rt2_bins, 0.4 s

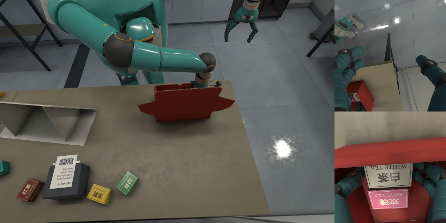R 421 114 831, 0 0 -100, 86 -50 0, 75, tips 0 -49 146, 12 44 147, -12 44 147. L 308 425 972, 0 0 -100, 70 72 0, 88, tips 0 53 145, 12 -52 147, -12 -52 147. Base. Camera 742 -234 1491, -45 25 -86, 53 85 -4

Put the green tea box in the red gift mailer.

0 120 114 180 128 128 128 100 128 129 128 128 129 128 128 128 128 128 128 128 128 128 128 77 128 128 128 128 128 128 128 128 128 128 128 128
